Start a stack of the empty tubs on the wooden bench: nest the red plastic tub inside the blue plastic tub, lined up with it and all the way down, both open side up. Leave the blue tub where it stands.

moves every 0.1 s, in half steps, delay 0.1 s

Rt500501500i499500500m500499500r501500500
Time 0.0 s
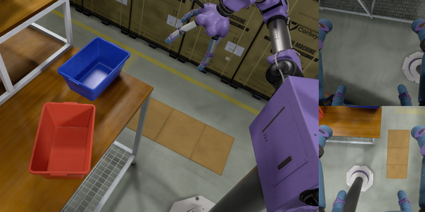C552 R562666458469594515590524536196t500390679i609500679m500609679r391500679 L563661263454587484454492588195t500610679i610500679m500390679r390500679

R489504497494498500500t500512500i488500500m500488500r512500500
R469508493485492498500
R444514487473488498500t500510499i489500499m500489499r511500499
R424518477463486501500t500506499i490500499m500490499r510500499
R415520473456486503500t500505500i489500500m500489500r511500500
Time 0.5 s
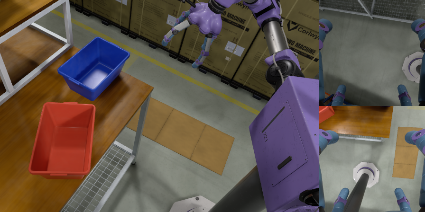C552 R554668455469595499588529538172t500404679i595500679m500595679r405500679 L563661263454587484454492588195t500610679i610500679m500390679r390500679

R410520471453488505500t500505500i488500500m500488500r512500500
R409522470452492507500t500507500i487500500m500487500r513500500
R412522467450494511500t500508500i488500500m500488500r512500500
R416524469451498512500t500509500i488500500m500488500r512500500
R422522469453502514500t500509500i488500500m500488500r512500500
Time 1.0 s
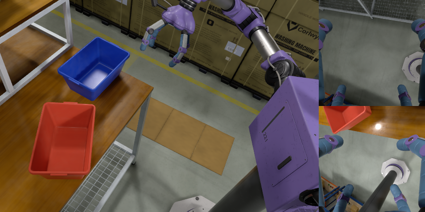C552 R531675446467584457583548529142t500415679i576500679m500576679r424500679 L563661263454587484454492588195t500610679i610500679m500390679r390500679

R422524469453504517500t500509500i488500500m500488500r512500500
R423528468451506518500t500510500i488500500m500488500r512500500
R429530468453508520500t500510500i488500500m500488500r512500500
R439532469457510518500t500511500i488500500m500488500r512500500
R447532473461512520500t500512500i488500500m500488500r512500500
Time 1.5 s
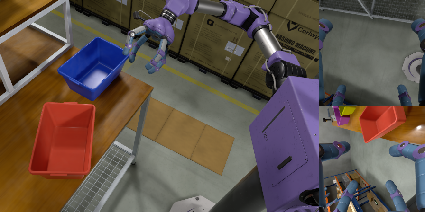C552 R512681437456554429576565503108t500430679i558500679m500558679r442500679 L563661263454587484454492588195t500610679i610500679m500390679r390500679

R459528473465514519500t500512500i488500500m500488500r512500500
R467526479471516516500t500512500i490500500m500490500r510500500
R472524479473516515500t500512500i495500500m500495500r505500500
R478520479474516513500t500512500i497500500m500497500r503500500
R482518481476518512500t500501499i496500499m500496499r504500499
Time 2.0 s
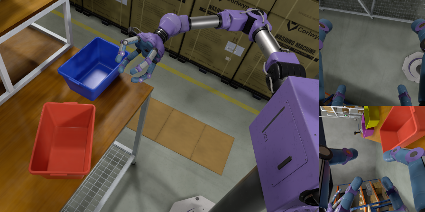C552 R502687431441525423564572474075t500450679i544500679m500544679r456500679 L563661262454587484454492588195t500610679i610500679m500390679r390500679

R484518482477520510500t500507497i485500495m500485495r515500495
R486516485477522510500t500502499i497500499m500497499r503500499
R489512488477526510500t500510498i491500497m500491497r509500497
R490512490480528508500t500499502i508500503m500508503r492500503
R493510490479532503500i504500502m500504502r496500502
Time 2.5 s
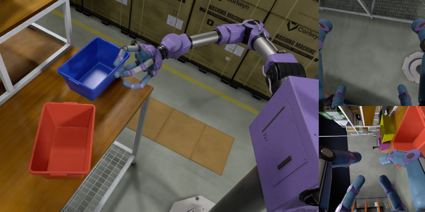C552 R498691428425503434549569447056t500459677i534500676m500534676r466500676 L563661263454587484454492588195t500610679i610500679m500390679r390500679

R495506494476538503500t500498502i508500503m500508503r492500503
R497504497476540498500i504500501m500504501r496500501
R500502497478540491500
R500504497482536484500
R500506494484532477500
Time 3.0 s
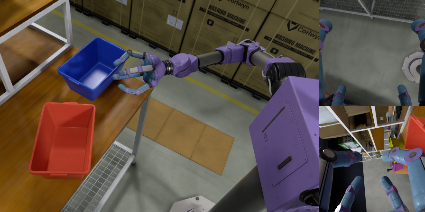C552 R496692428407495463528555422066t500457679i543500679m500543679r457500679 L563661263454587484454492588195t500610679i610500679m500390679r390500679

R502506490485526473500
R499508487488518470500
R494514481490510468500
R488518476491504464500
R483522472493500463500
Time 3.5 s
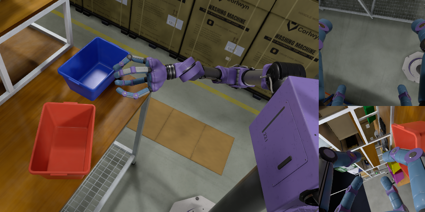C552 R495695425404516479526538411066t500457679i543500679m500543679r457500679 L563661262454587484454492588195t500610679i610500679m500390679r390500679

R479528468494494462500
R473536468497490459500
R469540466499486457500
R467542465500484456500
R469546463503482456500
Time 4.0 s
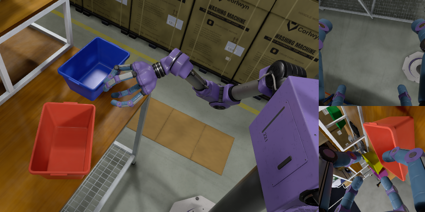C552 R489705416417548470544522413066t500457679i543500679m500543679r457500679 L563661262454587484454492588195t500610679i610500679m500390679r390500679

R470546462506480456500
R472546461509478456500
R475540461511478459500
R477534461514476462500
R483524464514478468500
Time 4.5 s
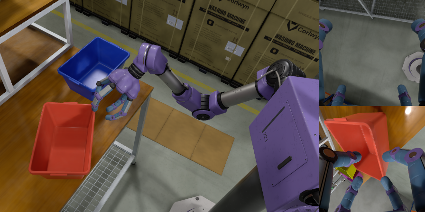C552 R483718405447575461565506425066t500457679i543500679m500543679r457500679 L563661262454587484454492588195t500610679i610500679m500390679r390500679

R488516473512482478500
R493508484509490489500
hold
hold
R500502500500500500500t500501500i498500500m500498500r502500500
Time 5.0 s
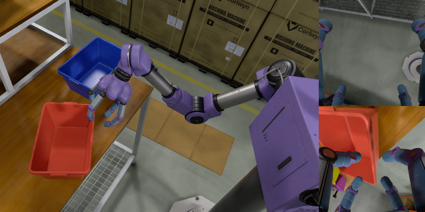C552 R481721400463584462574502433066t500457679i543500679m500543679r457500679 L563661262454587484454492588195t500610679i610500679m500390679r390500679

R493518493t500505500i495500500m500495500r505500500
R485536484i495500500m500495500r505500500
R478550477t500505500i495500500m500495500r505500500
R475556474t500505500i495500500m500495500r505500500
R477552475t500505500i495500500m500495500r505500500
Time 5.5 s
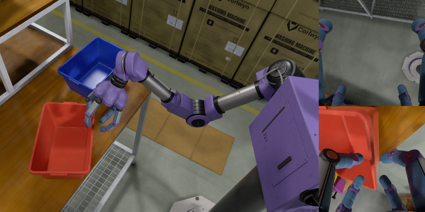C552 R478729396463585461574502433055t500463679i537500679m500537679r463500679 L563661263454587484454492588195t500610679i610500679m500390679r390500679

R482542481t500505500i494500500m500494500r506500500
R488528487t500505500i494500500m500494500r506500500
R493518493t500505500i494500500m500494500r506500500
R496508496t500505500i494500500m500494500r506500500
Rt500505500i494500500m500494500r506500500
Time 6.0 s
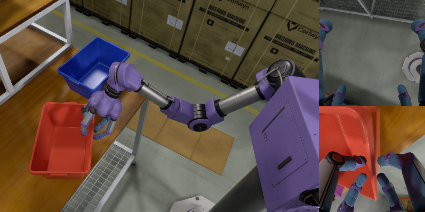C552 R474737392463585461574502433038t500471679i529500679m500529679r471500679 L563661262454587484454492588195t500610679i610500679m500390679r390500679

Rt500505500i494500500m500494500r506500500
Rt500505500i494500499m500494499r506500499
Rt500505500i494500499m500493499r506500499
Rt500505500i494500500m500493499r506500500
Rt500505500i495500500m500494500r505500500
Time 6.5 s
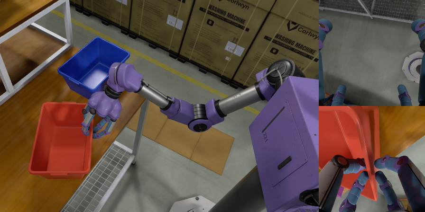C552 R474738392463584461574502433022t500479679i520500679m500521679r480500679 L563661262454587484454492588195t500610679i610500679m500390679r390500679

Rt500505500i495500500m499494500r505500500
Rt500500499i494500499m499493499r501500499
Ri495500500m499492499
Ri495500500m499491498
Ri495500500m499492498
